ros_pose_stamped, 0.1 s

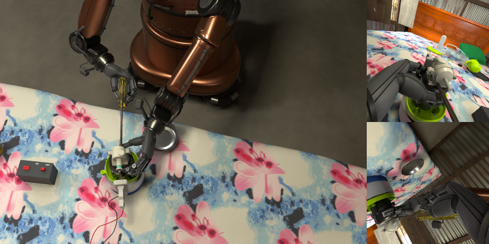R 610 -51 173, 92 36 -17, -40 83 -38, 0, tips 12 38 102, 17 45 105, 4 43 104, -10 45 101. L 772 -5 137, 55 -76 -35, -81 -59 -1, 56, tips 13 -4 106, 18 -71 105, 4 -72 105, -10 -76 102. Camera 1172 264 1273, -44 -11 -89, -25 97 1
right_pose: {position: {x: 0.6099, y: -0.0515, z: 0.1727}, orientation: {x: -0.287, y: 0.710, z: -0.005, w: 0.643}}
right_gripper: {position: 0.0000}
right_thumb: {thumb_x: 0.0125, thumb_y: 0.0385, thumb_z: 0.1020}
right_index: {index_x: 0.0172, index_y: 0.0445, index_z: 0.1047}
right_middle: {middle_x: 0.0036, middle_y: 0.0432, middle_z: 0.1040}
right_ring: {ring_x: -0.0103, ring_y: 0.0448, ring_z: 0.1010}
left_pose: {position: {x: 0.7724, y: -0.0054, z: 0.1373}, orientation: {x: 0.731, y: -0.374, z: 0.510, w: 0.256}}
left_gripper: {position: 0.0555}
left_thumb: {thumb_x: 0.0129, thumb_y: -0.0035, thumb_z: 0.1057}
left_index: {index_x: 0.0179, index_y: -0.0713, index_z: 0.1055}
left_middle: {middle_x: 0.0041, middle_y: -0.0719, middle_z: 0.1052}
left_ring: {ring_x: -0.0102, ring_y: -0.0760, ring_z: 0.1020}

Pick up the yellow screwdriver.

right_pose: {position: {x: 0.6104, y: -0.0537, z: 0.1728}, orientation: {x: -0.332, y: 0.696, z: -0.039, w: 0.636}}
right_thumb: {thumb_x: 0.0145, thumb_y: 0.0479, thumb_z: 0.0980}
right_index: {index_x: 0.0169, index_y: 0.0369, index_z: 0.1015}
right_middle: {middle_x: 0.0038, middle_y: 0.0412, middle_z: 0.1032}
right_ring: {ring_x: -0.0103, ring_y: 0.0446, ring_z: 0.1009}
left_pose: {position: {x: 0.7723, y: -0.0055, z: 0.1374}, orientation: {x: 0.732, y: -0.373, z: 0.510, w: 0.256}}
left_gripper: {position: 0.0409}
left_thumb: {thumb_x: 0.0158, thumb_y: -0.0455, thumb_z: 0.0968}
left_index: {index_x: 0.0173, index_y: -0.0452, index_z: 0.1005}
left_middle: {middle_x: 0.0037, middle_y: -0.0591, middle_z: 0.1026}
left_ring: {ring_x: -0.0088, ring_y: -0.0690, ring_z: 0.1020}
